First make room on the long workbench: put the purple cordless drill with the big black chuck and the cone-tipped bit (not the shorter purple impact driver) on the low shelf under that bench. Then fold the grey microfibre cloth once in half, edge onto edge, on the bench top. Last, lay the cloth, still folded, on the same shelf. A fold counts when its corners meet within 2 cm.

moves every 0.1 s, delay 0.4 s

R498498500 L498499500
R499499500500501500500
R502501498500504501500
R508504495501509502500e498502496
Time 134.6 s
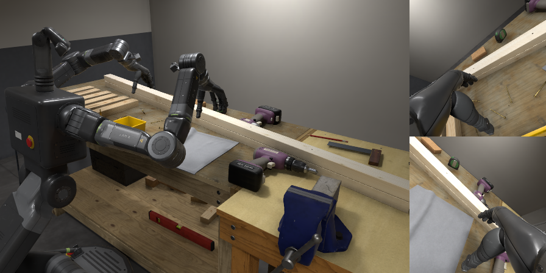C523 R504598539500600500564500577096t515488623i521606624m504606625r487607622l472604602e472604468 L426601631500600500437500422096t515512623i521394624m504394625r487393622l472396602e342573647

R514508491501516503500e498503497
R520511487501522503500e497503495
R525513483502527503500e496503493
R528516479502532503500e495503491
R531517475502535502500e495504492
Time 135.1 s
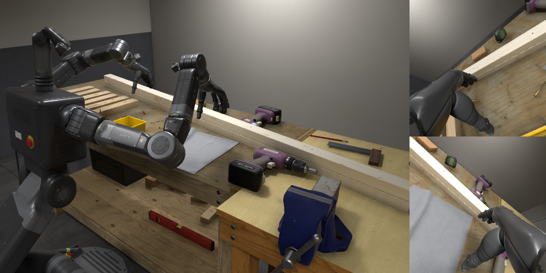C523 R507600538498600501571501571096t515488623i521606624m504606625r487607622l472604602e471605467 L426601631499600500437500422096t515512623i521394624m504394625r487393622l472396602e342573647

R532516471502537500500
R532515467503538498500 L499499500
R531513465503538495500e494500490
R529510465502536493500e494498490
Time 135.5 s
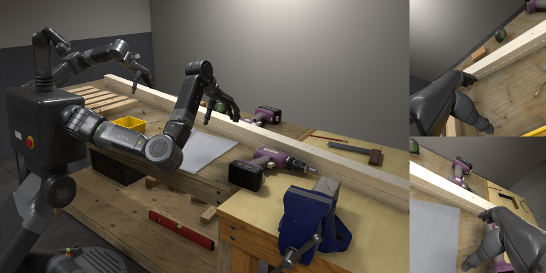C523 R518607530494600506593504536096t515488623i521606624m504606625r487607622l472604602e469606464 L426601631499600500437500422096t515512623i521394624m504394625r487393622l472396602e342573647

R525506466501532492500e495498492
R521503468501528491500e497497495
R517501472501524491500e497497495
R513500477500519492500e497497495
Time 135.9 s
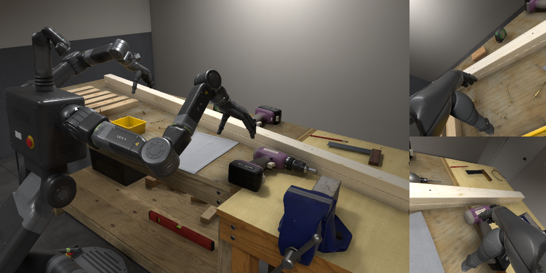C523 R532613516502599512599500483096t515488623i521606624m504606625r487607622l472604602e467606460 L426601631499600500437500422096t515512623i521394624m504394625r487393622l472396602e342573647

R508499484500513494500e499498498
R504498491500508496500e499498498
R501498496
hold
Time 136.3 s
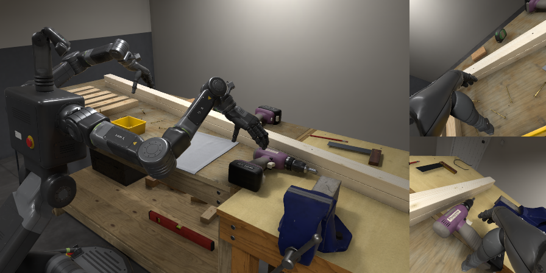C523 R542615503519598510584489447096t515488623i521606624m504606625r487607622l472604602e465605458 L426601631499600500437500422096t515512623i521394624m504394625r487393622l472396602e342573647

hold
hold
hold
hold
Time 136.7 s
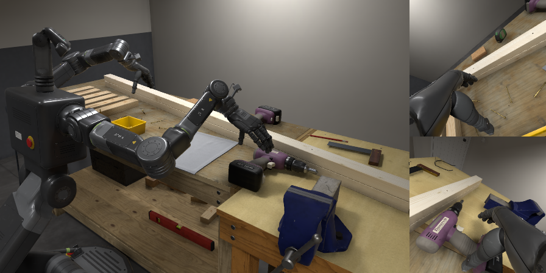C523 R544615500524597508578486439096t515488623i521606624m504606625r487607622l472604602e465605457 L426601631499600500437500422096t515512623i521394624m504394625r487393622l472396602e342573648

R497497500
hold
R498497500
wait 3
Re501507503
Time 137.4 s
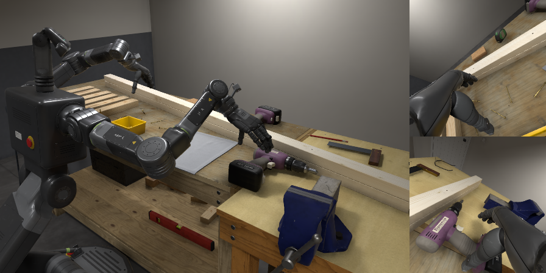C523 R544615500524597508578486439096t515488623i521606624m504606625r487607622l472604602e465605457 L426601631499600500437500422096t515512623i521394624m504394625r487393622l472396602e342573647

Re503516508
Re504521511
Re505524515
Re505525517
Re505525520
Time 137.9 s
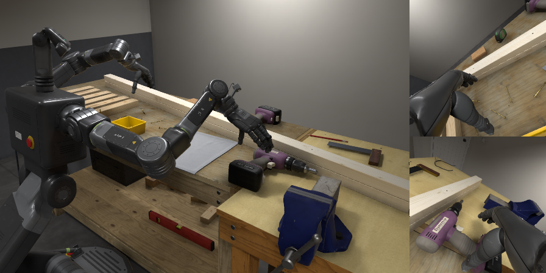C523 R544614500524597508578485439096t515488623i521606624m504606625r487607622l472604602e466608459 L426601631499600500437500422096t515512623i521394624m504394625r487393622l472396602e342573647

Re504522519 L498499499
hold
hold
hold
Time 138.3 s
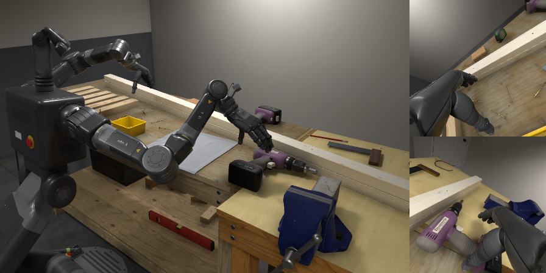C523 R544615500524597508578486439096t515488623i521606624m504606625r487607622l472604602e468618466 L426601631499600500437500422096t515512623i521394624m504394625r487393622l472396602e342573647

R501506500499500503500t500503501i500497501m500497500r500497500l500498501
R503514501497499507500t500505501i500498501m500499500r500494500l500496502
R506523501496499511500t500515503i500492502m500496500l500496502
R507527501496500513500t500503501i500495501m500496500l500499501
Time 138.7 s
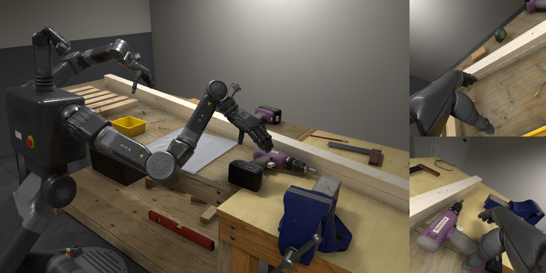C523 R544615500524597508578486439096t515488623i521606624m504606625r487607622l472604602e468621468 L426601631499600500437500422096t515512623i521394624m504394625r487393622l472396602e342573647

R506528501496500512500t500504500i500491500m500490500r500495500l500496502
R504524501497500509500t500502499m500488500r500492500l500495503
R501521500498500505500t500507499i500497498m500495500r500495500l501493503
R499518500t500502499i500501499m500495500r500495500l501494503
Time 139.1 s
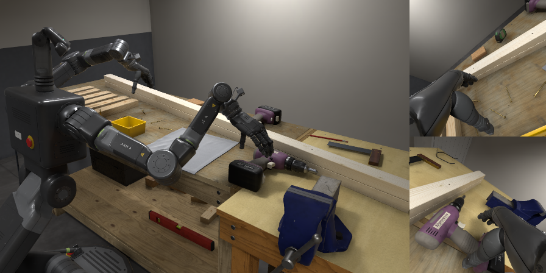C523 R545622500512599504580493440089t515497625i521599626m504603625r488601622l472600604e470620471 L426601630499600500437500422096t515512623i521394624m504394625r487393622l472396602e342573647

R499516500t500503500i500497500m500496500r500495500l500499501
R499515500t500506500m500497500r500495500l500497501
R499514500t500517500i500491500m500496500
R498510500t500502500i500498500m500499500
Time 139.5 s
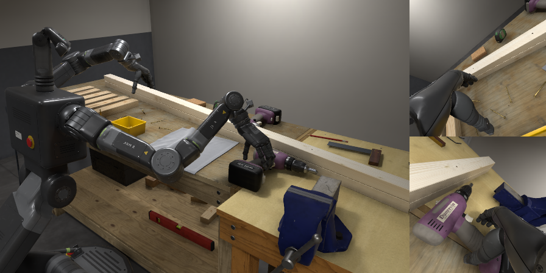C523 R547633500500600500580500440077t515502625i521592626m504593625r488595622l472595607e470622473 L426601631499600500437500422096t515512623i521394624m504394625r487393622l472396602e342573647

R498505500t500507500i500496500m500496500
Rt500493500i500503500m499500500l500499501
Rt500494500m500501500
Rt500492500m500501500l499498501
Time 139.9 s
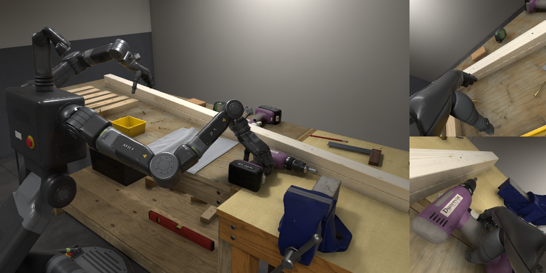C523 R547640500500600500580500440061t515511625i521586626m504589625r488589622l473591608e469625472 L426601631499600500437500422096t515512623i521394624m504394625r487393622l472396602e342573647

Rt500494499l499499500 L499499500
R498498500t500498499m500501500l498501500
R498497500t500502500i500499500m500498501r500497500l499498500
Rt500506500i500497499m500495500r500495500l499497500
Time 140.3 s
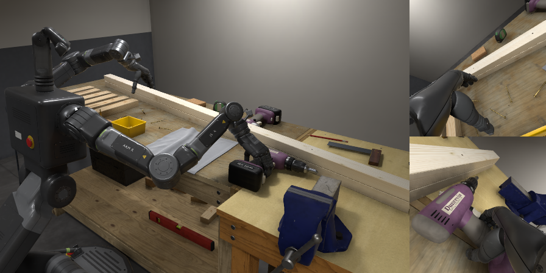C523 R547640500501600500580499440065t515508625i521588626m504587625r488589622l473591609e469625472 L426601631500600500437500422096t515512623i521394624m504394625r487393622l472396602e342573647

Rt500507500r500495500l499496500
R499497499i500496500m500495500r500495500l499496500
Rt500505500i500494500m500495500r500495500l499496500
Rt500505500m500495500r500495500l499496500
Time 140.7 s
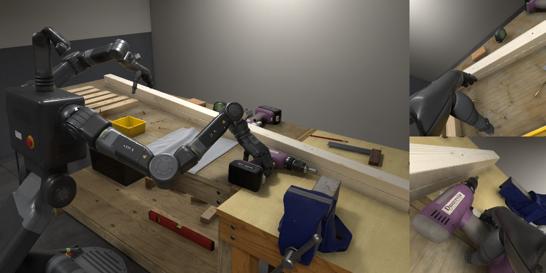C523 R547640500500600500580500440068t515504624i521588626m504587626r488588622l473588609e469625472 L426601631499600500437500422096t515512623i521394624m504394625r487393622l472396602e342573647

Rt500505500i500495500m500495500r500495500l499496500
Rt500504500i500495500m500495500r500495500l499496500
Rt500504500i500495500m500495500r500495500l498496500
Rt500504500i500495500m500495500r500495500l498496500
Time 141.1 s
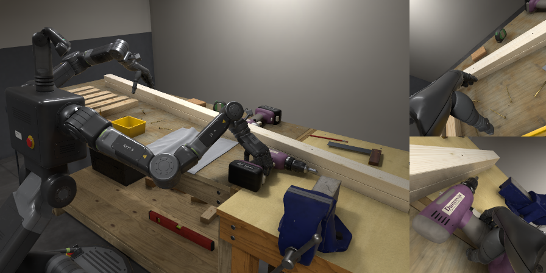C523 R547640500500600500580500440055t515511624i521582625m504580625r488581622l474582609e469625472 L426601631499600500437500422096t515512623i521394624m504394625r487393622l472396602e342573647

Rt500504500i500496500m500495500r500495500l498496500
Rt500504500i500496500m500495500r500495500l498495500
Rt500504500i500496500m500495500r500495500l498495500
Rt500504500i500496500m500495500r500495500l498495500
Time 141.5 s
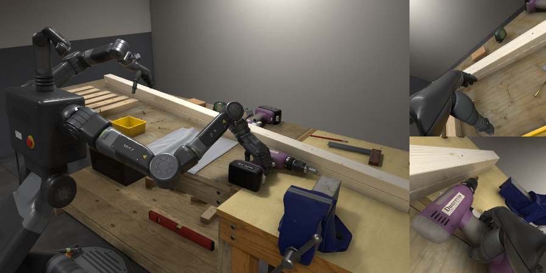C523 R547640500500600500580500440044t515517624i521576625m504574625r488575622l474577609e469625472 L426601631499600500437500422096t515512623i521394624m504394625r487393622l472396602e342573647

Rt500504500i500496500m500495500r500495500l498495500
Rt500504500i500496500m500495500r500495500l498495500
Rt500499500i500501500m500495500r500495500l498495500
Rm500495500r500495500l498495500
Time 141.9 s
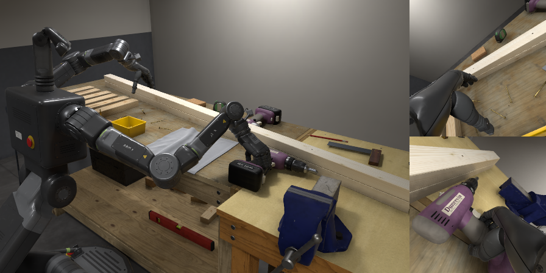C523 R547640500500600500580500441033t515521624i521570625m504568625r488569622l474573609e469625472 L426601631499600500437500422096t515512623i521394624m504394625r487393622l472396602e342573647

Rm500495500r500495500l498495500
Rm500495500r500495500l498499500
Rm500495500r500495500
Rm500495500r500495500
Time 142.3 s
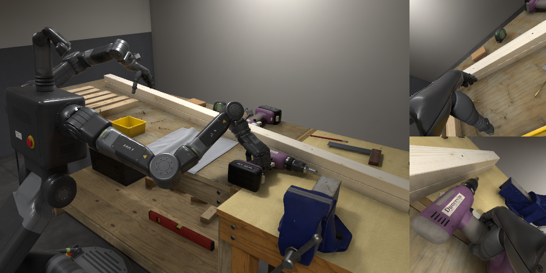C523 R547640500500600500581500441029t515522624i521569625m504562625r488563622l474570609e469625472 L426601631499600500437500422096t515512623i521394624m504394625r487393622l472396602e342573647

Rm500495500r500495500
Rt500507499i500497500m500499499r500501500
Rt501520496i500491498m500496497l499499500
Rt502531491i500485496m501493496l499498500
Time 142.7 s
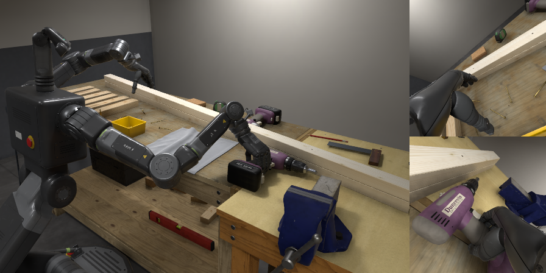C523 R547640500500600500580500441027t515521624i521570625m504556626r488557622l474569609e469625472 L426601631499600500437500422096t515512623i521394624m504394625r487393622l472396602e342573647

Rt503531490i500485496m501492496l499497500
R498493499498500497500t502529490i499485496m501491496r500499500
R497488500497500494500i499485496
R496480499497499491500
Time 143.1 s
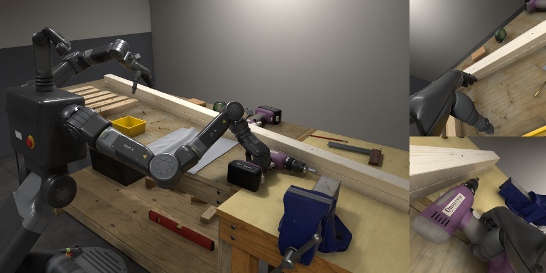C523 R547640500500600500580500441020t516525624i521567625m504554625r488556622l474570609e469625472 L426601631499600500437500422096t515512623i521394624m504394625r487393622l472396602e342573647

R494472498498498488500m500490495
R492467498500495485500
R490462498501493484500t500525491i500482495l498496500
R489464497502491483500
